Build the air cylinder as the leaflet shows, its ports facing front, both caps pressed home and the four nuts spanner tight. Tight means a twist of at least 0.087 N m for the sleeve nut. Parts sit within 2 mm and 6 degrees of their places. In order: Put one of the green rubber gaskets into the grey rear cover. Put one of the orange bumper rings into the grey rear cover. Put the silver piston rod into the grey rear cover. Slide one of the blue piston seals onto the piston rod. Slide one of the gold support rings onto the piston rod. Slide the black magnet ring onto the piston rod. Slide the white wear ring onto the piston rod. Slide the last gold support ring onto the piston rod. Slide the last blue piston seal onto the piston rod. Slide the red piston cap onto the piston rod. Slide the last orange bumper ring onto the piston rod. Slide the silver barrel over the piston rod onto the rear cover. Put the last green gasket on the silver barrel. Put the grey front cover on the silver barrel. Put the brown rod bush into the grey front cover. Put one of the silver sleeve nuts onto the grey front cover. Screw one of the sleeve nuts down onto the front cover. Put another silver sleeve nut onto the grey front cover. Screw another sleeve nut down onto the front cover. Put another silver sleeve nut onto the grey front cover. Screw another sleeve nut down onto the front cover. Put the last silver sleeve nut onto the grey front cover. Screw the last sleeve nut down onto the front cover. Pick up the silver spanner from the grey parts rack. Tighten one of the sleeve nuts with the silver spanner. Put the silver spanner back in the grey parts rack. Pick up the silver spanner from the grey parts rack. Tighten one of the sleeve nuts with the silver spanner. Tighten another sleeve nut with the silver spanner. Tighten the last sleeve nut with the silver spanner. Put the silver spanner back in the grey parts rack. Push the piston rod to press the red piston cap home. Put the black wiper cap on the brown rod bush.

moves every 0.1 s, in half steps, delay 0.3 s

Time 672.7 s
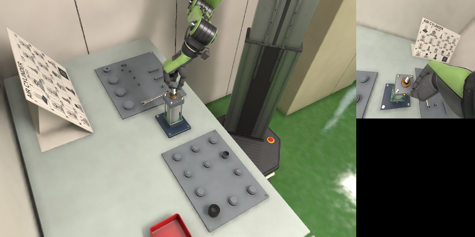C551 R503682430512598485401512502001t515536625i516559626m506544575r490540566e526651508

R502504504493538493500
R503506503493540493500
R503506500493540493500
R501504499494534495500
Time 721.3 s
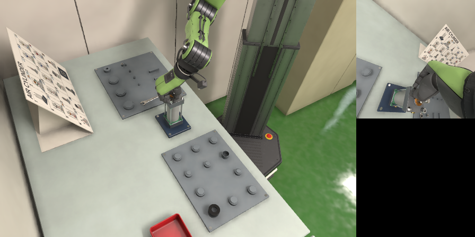C551 R498682414515596523402518491000t515537624i516558625m507544563r490543556e524637479

R501500501500530500500
R501500501503524500500
R500500500503516500500t501504499i501497499
R500500500500508500500t500498501i500502501
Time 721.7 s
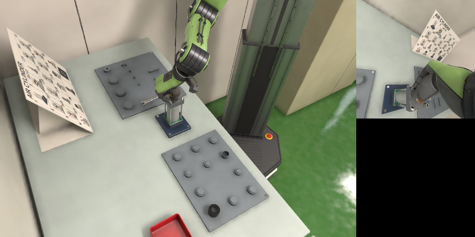C551 R498682414520596518403518515000t515539624i516556624m507545562r490543556e525637475

Rt500496501i499504501
Rt500495500i499505500
Rt500493500i499505500m500499504r500498503
Rm500499506r500499505
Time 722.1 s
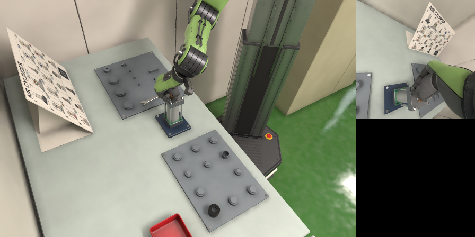C551 R498682414522596517404517523000t515537624i516558625m507545562r490543556e525637473

Rm500500506r500499505
Ri500501500m499500506r500499506
R500498500500496500500i500501500m499500506
R500498500500488500500r500499504
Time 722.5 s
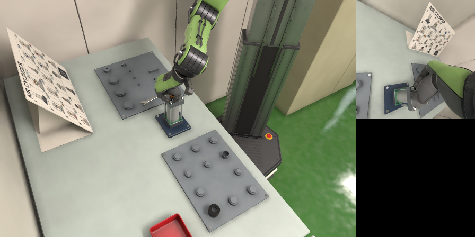C551 R498682414522596517404517522007t515531624i515563625m507544568r490542560e525637474

R500498500500478500500
R501500499499470499500
R501500499500468500500
R501500499500466500500
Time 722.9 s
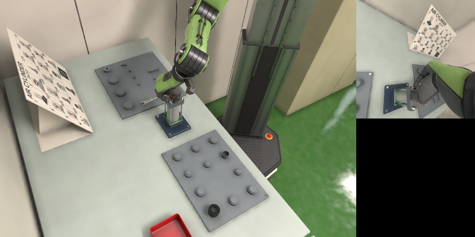C551 R498682414520596519403518514008t515530624i515563625m506544574r490541565e525637475

R503500500500466500500
R504500498501466501500
R501500499501466501500
R503500497500466503500
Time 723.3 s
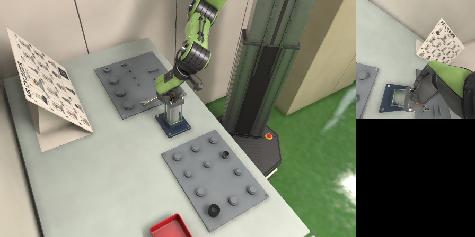C551 R498682414515596523402518491008t515530624i515563625m506544574r490540566e524637479

R501500499500466503500
R503500500503468503500
R503500500504468504500
R504500498504468504500
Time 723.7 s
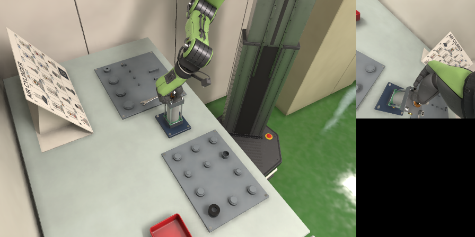C551 R498682414507596527407516467008t515530624i515563625m506544574r490540566e524638484

R504500498503470503500t500502500i500499500
R504502498503476503500t501506499i501495499m500500499r500500499
R503502500501484501500t500501500i499499500m500500501r501500500
Rt500505499i500495499m500499499r500500499
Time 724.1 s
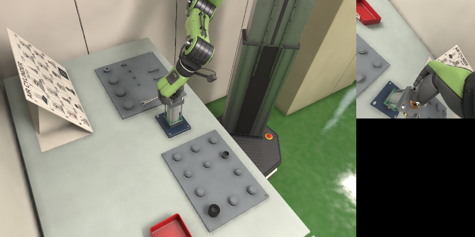C551 R498682414498595531417515447008t515531624i516563625m506544574r490540566e523638487

R500500500t500509497i501491497m500500497r500500497
Rt500498501i500501501m500500501r500500501
R500500500500500500500t500499500i500501500m500500502
Rt501504499i501496499m500500501r500500501
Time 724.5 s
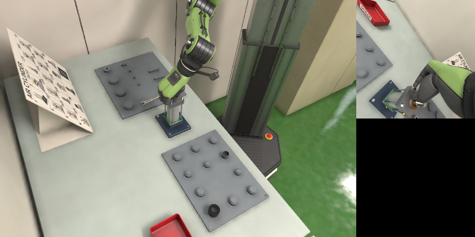C551 R498682414495595531421515441002t515535624i516560625m506544573r490541565e523638488

Rt501511497i502489497m500500497r500500497
Rt501511497i502489497
R500500500499504499500m500500497r500500497
R500500500499512499500t501510497i501490497m500500497r500500497
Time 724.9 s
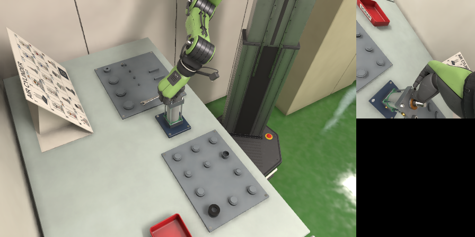C551 R498682414495595531421515441000t515536623i516558625m506544573r490540565e523638488

R500500500498520496500m500500497
R500500500498528496500i501490496m500500497r500500497
R499500501496532496500
R499500501496532496500t501510497m500500497r500501497
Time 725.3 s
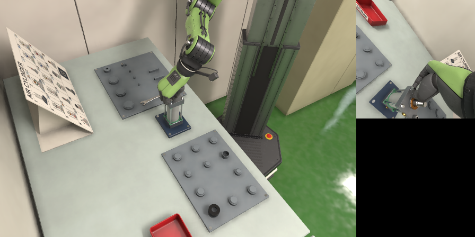C551 R498682414498595530416515447000t516537624i516558625m506544569r490540561e523638487

R500498500497532497500
R499498501498534496500m500500497r500501498
R499500501499534499500
R499500501499534499500
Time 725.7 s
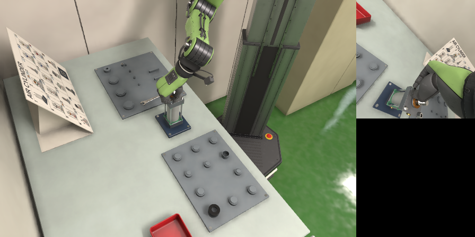C551 R498682414508596527407517468000t515537624i516558625m506544565r490541557e524638483

R499500501499534499500m500501499r500502499
R499498501500534500500
R499500501500534500500
R500500500500534500500
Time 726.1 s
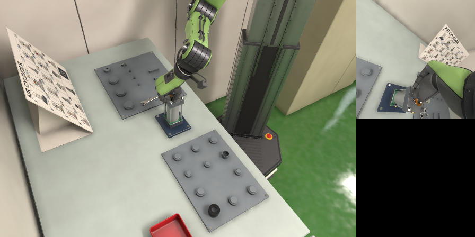C551 R498682414515596523402518491000t515537624i516558624m506544563r490542556e524637479

R500500500500530500500
R500500500501524501500
R500498500503516500500t501505498i501495498
Rt501500500i500500501
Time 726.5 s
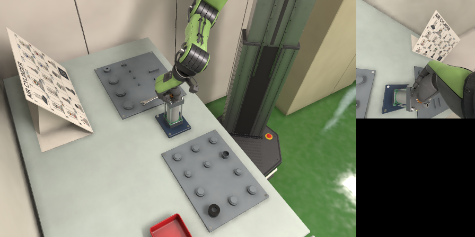C551 R498682414520596518403518515000t515537624i516558624m506545563r490544555e525637475

R500500500500502500500t500498500i500501500
Rt500497500i500502500
Rt500496500m500500501
Rt499496500i499503500m500499505r500498504
